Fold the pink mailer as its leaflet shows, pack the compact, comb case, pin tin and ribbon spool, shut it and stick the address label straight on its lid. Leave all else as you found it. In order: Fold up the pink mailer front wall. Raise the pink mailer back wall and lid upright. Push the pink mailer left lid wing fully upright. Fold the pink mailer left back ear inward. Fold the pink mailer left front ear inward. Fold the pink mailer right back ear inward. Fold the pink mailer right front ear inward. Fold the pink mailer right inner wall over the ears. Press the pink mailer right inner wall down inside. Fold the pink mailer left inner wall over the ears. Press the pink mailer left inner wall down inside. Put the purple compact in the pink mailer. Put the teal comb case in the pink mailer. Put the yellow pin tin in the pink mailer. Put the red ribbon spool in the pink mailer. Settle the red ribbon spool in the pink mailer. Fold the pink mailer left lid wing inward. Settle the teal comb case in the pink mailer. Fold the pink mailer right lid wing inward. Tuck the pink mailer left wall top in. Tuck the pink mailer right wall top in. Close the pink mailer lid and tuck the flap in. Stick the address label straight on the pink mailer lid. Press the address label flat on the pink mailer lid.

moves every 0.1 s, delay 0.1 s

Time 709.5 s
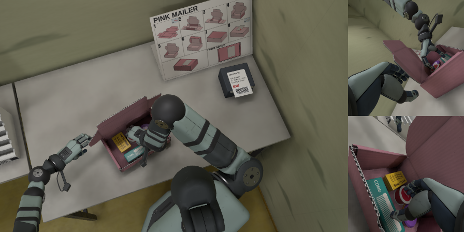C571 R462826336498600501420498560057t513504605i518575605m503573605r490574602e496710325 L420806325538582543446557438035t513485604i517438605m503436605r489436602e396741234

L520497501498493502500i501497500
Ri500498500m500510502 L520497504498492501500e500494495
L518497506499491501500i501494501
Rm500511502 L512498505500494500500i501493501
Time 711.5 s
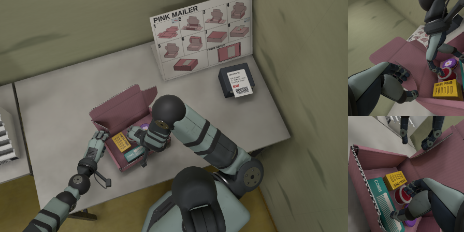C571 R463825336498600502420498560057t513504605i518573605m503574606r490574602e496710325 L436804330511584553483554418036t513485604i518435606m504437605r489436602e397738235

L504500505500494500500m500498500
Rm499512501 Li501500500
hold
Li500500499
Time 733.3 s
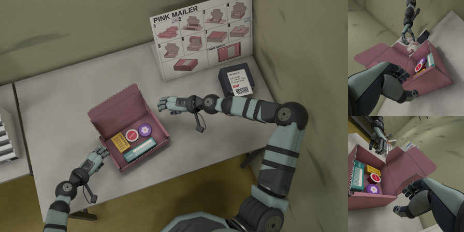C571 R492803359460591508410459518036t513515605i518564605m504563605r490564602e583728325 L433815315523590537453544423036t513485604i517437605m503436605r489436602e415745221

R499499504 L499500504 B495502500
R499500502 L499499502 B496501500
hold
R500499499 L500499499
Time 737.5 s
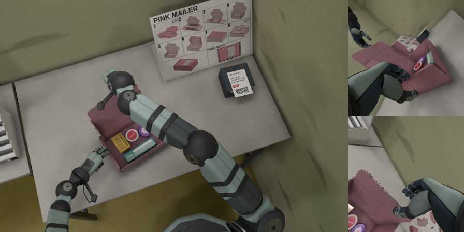C571 R449762363505600493446509583040t513513605i518565605m504566605r490566602e517711300 L433818316523590537453544423036t513485604i517437605m503436605r489436602e417748222

L501506500
L501507500
L501509500
L501510500
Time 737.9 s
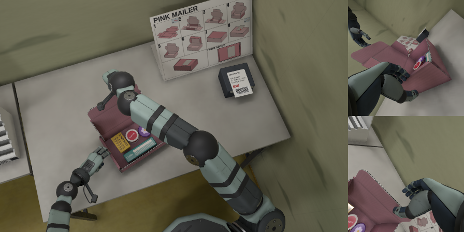C571 R449761363505600493446509583040t513513605i518565605m504566605r490566602e517712300 L433818316523589539453545424036t513485604i518436605m503436605r489436602e417750222

L502511500i500501501
L502512500i500502501
L502512500
Li500503501
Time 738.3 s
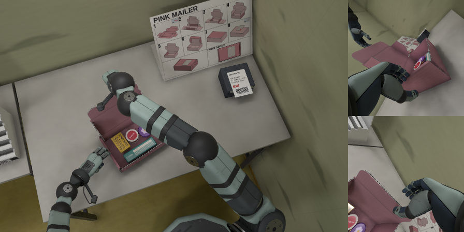C571 R449761363505600493446509583040t513513605i518565605m504566605r490566602e516712300 L432819316524589540453546425037t513485604i518434605m503436605r489436602e417751222

L502512501497500501500
Li500505500
Li499505500
hold
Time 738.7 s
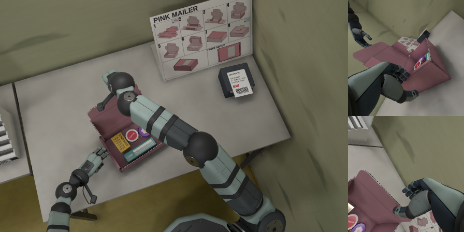C571 R449761363505600493446509583040t513513605i518565605m504566605r490566602e516712300 L432819316524588540453547425037t513485604i518434605m503436605r489436602e417751222

R512501501501496501500 L503513500i499505500
R527500498504491503500
R538497496505487505500 Li499506500
R541497495505486506500
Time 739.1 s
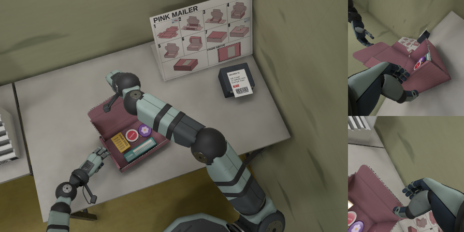C571 R456761362503600497439504579040t513513605i518565605m504566605r490566602e532702303 L432819316525588540453547425037t513485604i518435605m503436605r489436602e417751222

R538501496505486506500e558485513 Li499506500
R534506496505486505500 L502514500i499506500
R529513495504486505500
R524521494503486506500
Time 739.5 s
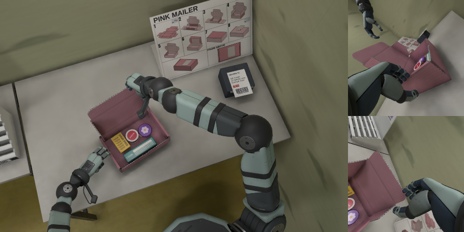C571 R471762360494600505424492564040t513513605i518565605m504566605r490566602e555698308 L433819316524588540453547425036t513485604i517436605m503436605r489436602e417751222

R522526494503486507500
R522526495503487506500
R522525494503487506500 Li499507500
R522525495502486506500
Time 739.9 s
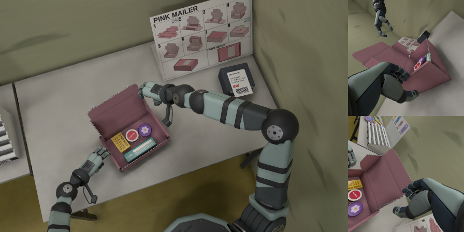C571 R480772357483598508414482547040t513513605i518565605m504566605r490566602e570704314 L433819316524588540453547425036t513485604i517436605m503436605r489436602e417751222

R522526495502486507500 Li500506500
R522527495503486507500
R517529496503486506500 Li500506500
R510532498501485505500
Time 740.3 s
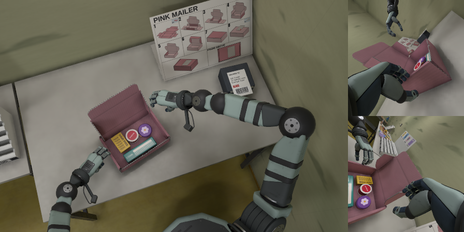C571 R489783354472596508408471527040t513513605i518565605m504566605r490566602e583714318 L433819316524588540453547425036t513485604i518436605m503436605r489436602e417751222

R505536500500485504500e502530515
R502538501500485504500
R501538501500485505500
R500538500500486505500
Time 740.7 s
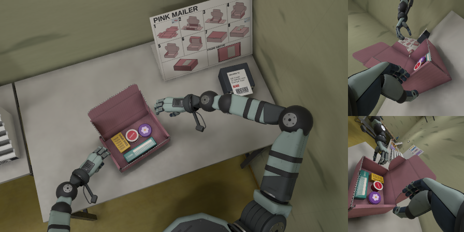C571 R491798353465594502407465506040t513513605i518565605m504566605r490566602e582727324 L433819316524588540453547425036t513485604i518436606m503436605r489436602e417751222

R500540500500489504500
R498541499500492502500
R498530499500496501500
R499513499500498501500
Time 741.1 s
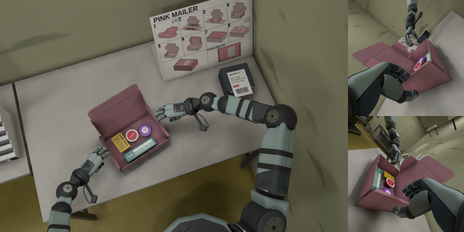C571 R491815353461592496408461492040t513513605i518565605m504566605r490566602e575738329 L433819316524588540453547425036t513485604i518436606m503436605r489436602e417751222

R500502500
hold
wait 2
R499500501 Li499506499
R498500502
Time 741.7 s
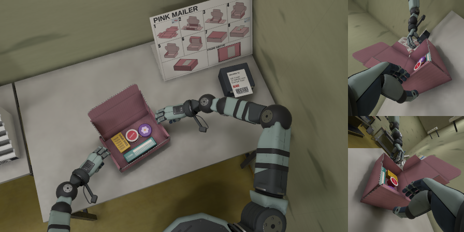C571 R491816353460592496409460491040t513513605i518565605m504566605r490566602e575738329 L433819316524588540453547425036t513485604i518436606m503436605r489436602e417751222

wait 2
Li499506500
hold
R500501501
R501504501
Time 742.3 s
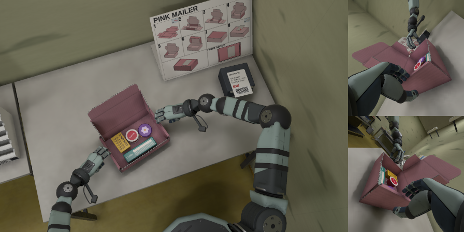C571 R490816353460592496409460491040t513513605i518565605m504566605r490566602e575739329 L433819316524588540453547425036t513485604i517436605m503436605r489436602e417751222

R501507501
R500508501
R500507501
R500508500
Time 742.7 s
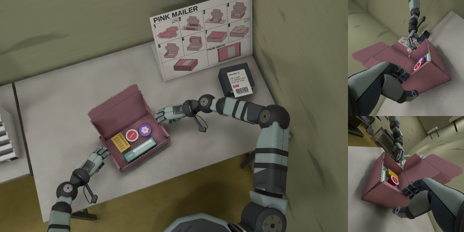C571 R490818353459591496409459491040t513513605i518566605m504566605r490566602e574740329 L433819316524588540453547425036t513485604i517436605m503436605r489436602e417751222

R500510500 Li500507500
R501511501 L501515500
R501512501
Rm499499502 Li500507500
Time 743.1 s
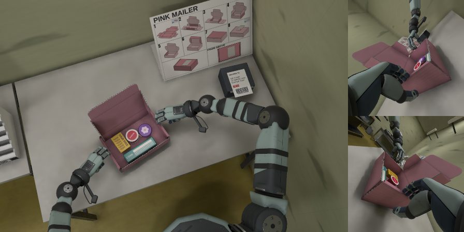C571 R490818353458591497410458491041t513513605i518566605m504567604r490566602e574741330 L433819316524588540453547425036t513485604i517436605m503436605r489436602e417752222

R501513500
hold
R501514501m499499503 L501515500i501508500
Ri500499500
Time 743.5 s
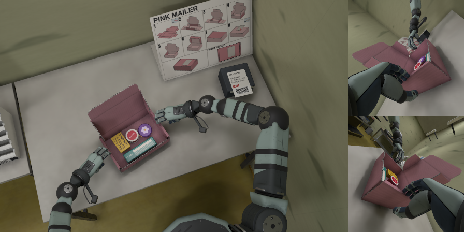C571 R490819353457590497410457490041t513513605i518566605m503567604r490566602e574742330 L433819316524588541453547425036t513485604i517436606m503436605r489436602e417752222

hold
Ri500498500m499498503
hold
R501509501 Li500509499
R501494501499502496500m499499503
R500477501499504496500
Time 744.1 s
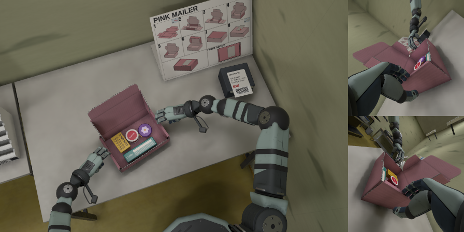C571 R491818353458591497410458491040t513513605i518565605m503566606r490566602e575740329 L433819316524588541454547425036t513485604i518436606m503436605r489436602e417752222

R500462501499509496500i500501500 Li500509499
R502457500499513495500i500501500m501500499
R501458501499515495500m501500498
R499460502500515495500m501501498
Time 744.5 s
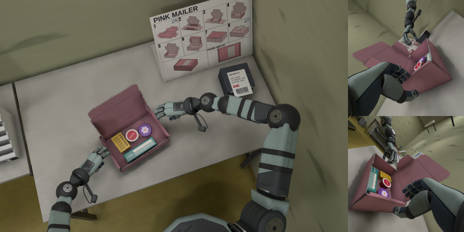C571 R491803354463593501407463505039t513513605i518565605m503565607r490566602e581726324 L433819316524588541453547425036t513485604i518437605m503436605r489436602e417752222

R499462501500515495500 Li499508499
R496464501499515494500e502473486
R487469503498514494500
R479473506497514494500
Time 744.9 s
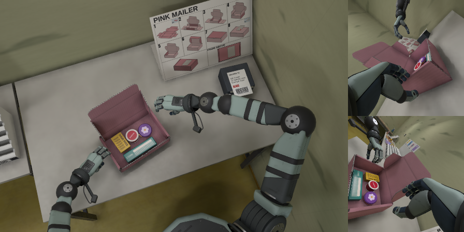C571 R490787355471595508408470526040t513513605i518565605m504566605r490566602e581714318 L433819316524588540453547425036t513485604i518436605m503436605r489436602e417752222

R476476508496514493500
R477477507496514493500 L501515498
R477478507496513493500 Li499508500
R478478507497513493500
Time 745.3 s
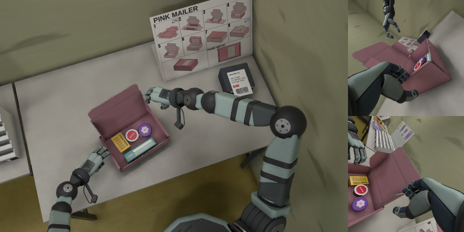C571 R482778357481598507412480544040t513513605i518565605m504566605r490566602e571706315 L433819316524588540453547425036t513485604i518436605m503436605r489436602e417752222

R477478507497514493500
R476477507496514494500
R476477507496514494500
R474481507496514494500
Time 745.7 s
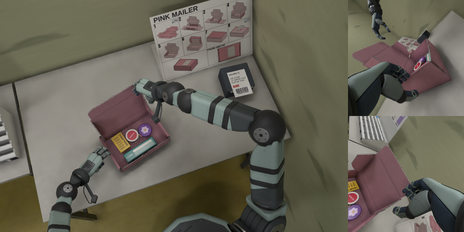C571 R471766360493600504423492564040t513513605i518565605m504566605r490566602e550699309 L433819316524588540453547425036t513485604i517436606m503436605r489436602e417751222

R467489506496513494500
R462499505495513494500
R460505506494512495500 Li500509499
R462509507494511495500
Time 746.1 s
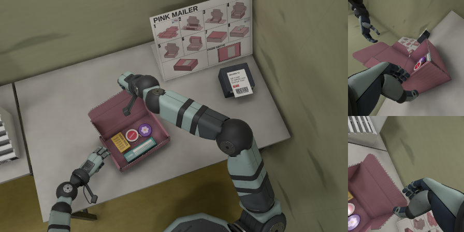C571 R457763362502600497437504578040t513513605i518565605m504566605r490566602e526706304 L433819316524588540453547425036t513485604i517436606m503436605r489436602e417751222

R474519502496508497500
R488529496498504499500
R500521498500502500500
R502509501500501500500 Li499510498
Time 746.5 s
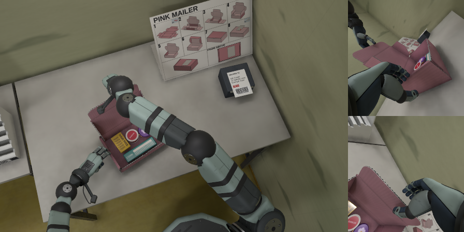C571 R447772362506599491445511583040t513513605i518565605m504566605r490566602e516716302 L433819316525588541453547425036t513485604i518435606m503436605r489436602e417751222

hold
hold
R502496500t500502500i500499500m500499500r500499500 Li499510499
R503492500500499500500t500505500i500495500m500495500r500495500
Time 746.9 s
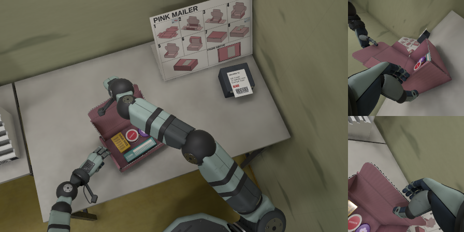C571 R448772362506599491446511583040t513513605i518565605m504566605r490566602e516715302 L433819316524588540453547425036t513485604i518436605m503436605r489436602e417751222

R503493500t500505500
Rt500505500i500495500m500495500r500495500
Rt500505500i500495500m500495500r500495500 L501514499
Rt500505500i500495500m500495500r500495500
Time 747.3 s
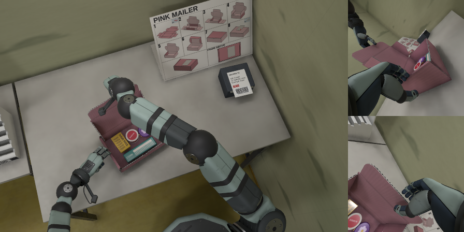C571 R448770361506599491445511583029t513519605i518560605m504560605r490560602e516714302 L433819316524588540453547425036t513485604i517436605m503436605r489436602e417751222

Rt500505500i500495500m500495500r500495500
Rt500505500i500495500m500495500r500496500 Li500511499
Rt500505500i500495500m500495500r500495500 Li500511500
Rt500506500i500495500m500495500r500496500
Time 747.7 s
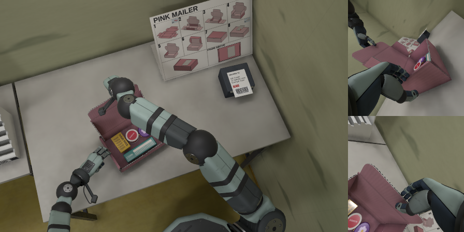C571 R448770362506599491445511583016t513525605i518553605m504554605r490554602e516714302 L433819316524588540453547425036t513485604i518436605m503436605r489436602e417751222

R501501501t500506500i500494500m500495500r500495500
Rt500506500i500494500m500495500r500495500 Li499511499
Rt500506500i500494500m500495500r500495500
Rt500506500i500494500m500495500r500495500
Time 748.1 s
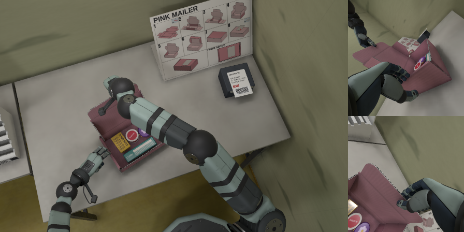C571 R448770361506599491445511583003t513531605i518547606m504548605r490548602e516714302 L433819316524588540453547425036t513485604i518436606m503436605r489436602e417751222

Rt500502499m500495500r500495500
Rt500510496i499494497m500499498r500494500 Li500511498
Rt502520491i499491495m500497497r500498499
Rt503527487i499490494m500497497r500497498
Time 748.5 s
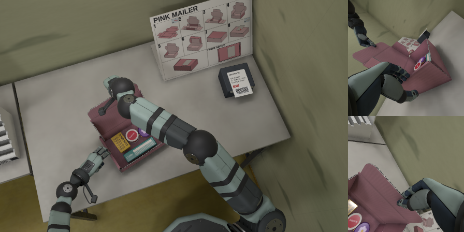C571 R448770362506599491445511583000t513531605i517542606m504544605r490543603e516714302 L433819316524588540453547425036t513485604i518436606m503436605r489436602e417751222

Rt503525488i499489494r500496498
Rt503523489m500496498r501496498
hold
R502500502r501495498
Li499511498
hold
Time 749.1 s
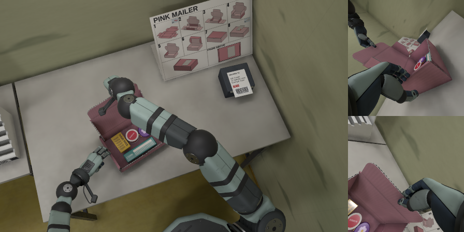C571 R448770362506599491445511583000t513534604i517544605m503545604r489545603e516714302 L433819316524588540453547425036t513485604i518436605m503436605r489436602e417751222

hold
R503501500505501503500
R505501498509501506500
R506501496511501508500e521479500
R506501496511501508500
